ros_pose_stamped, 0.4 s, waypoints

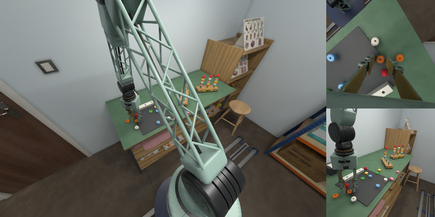R 671 52 46, -1 0 -100, 71 71 0, 46. Camera 48 167 785, 59 -37 -72, -54 -84 0
pose: {position: {x: 0.6712, y: 0.0515, z: 0.0458}, orientation: {x: -0.383, y: -0.924, z: 0.002, w: 0.002}}
gripper: {position: 0.0464}

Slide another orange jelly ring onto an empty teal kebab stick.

pose: {position: {x: 0.6726, y: 0.0493, z: 0.0334}, orientation: {x: -0.383, y: -0.924, z: 0.000, w: 0.001}}
